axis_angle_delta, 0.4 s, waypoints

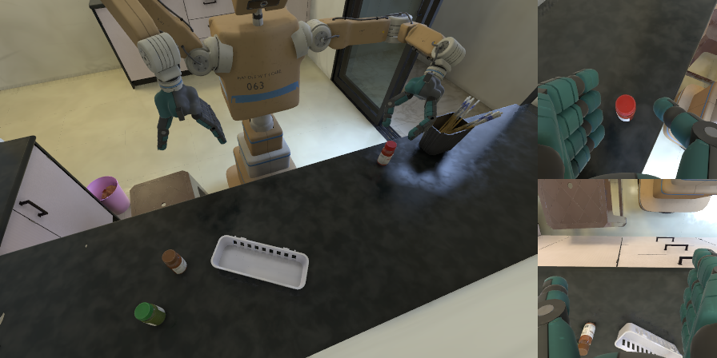R 351 -339 1074, 0 0 -100, 0 100 0, 156, tips 0 -96 181, 43 93 184, 14 93 184, -14 93 184, -43 93 184. L 505 374 1019, 34 -62 -71, -87 -50 1, 70, tips 0 49 181, 43 -46 183, 14 -46 183, -14 -46 183, -43 -46 183. Camera 993 -283 1615, -58 18 -80, 33 94 -3

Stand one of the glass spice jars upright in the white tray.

right position: 0.0 0.0 0.0; rotation: 0.78 -0.59 -0.23 0.1
left position: 0.5 -0.6 -2.1; rotation: -0.12 -0.99 0.00 0.4; gripper: 6.8; thumb: 0.0 -0.1 0.0; index: 0.0 0.1 0.0; middle: 0.0 0.1 0.0; ring: 0.0 0.1 0.0; little: 0.0 0.1 0.0
